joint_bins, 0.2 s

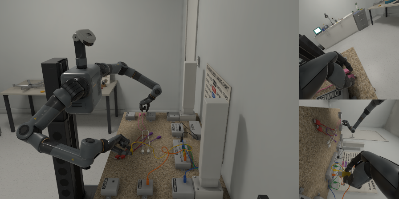R joints -47 33 25 116 -55 56 32, 368 -370 171, 86 5 -51, 11 96 27, 3, tips 18 32 124, 25 59 125, 6 45 63, -14 43 56. L joints 48 78 -78 69 -83 96 9, 397 482 36, -2 13 -99, 99 12 0, 9, tips 17 -29 123, 25 -64 125, 6 -44 75, -13 -40 66. Torso joints 647. Base. Camera 496 -1399 808, -3 94 -34, 100 3 0

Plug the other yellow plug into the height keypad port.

120 124 139 114 139 148 113 0 128 128 128 128 128 128 128 128 128 128 128 128 128 127 128 127 128 128 128 24 128 128 128 128 128 128 128 128 128 128 128 128 128 128 128 128
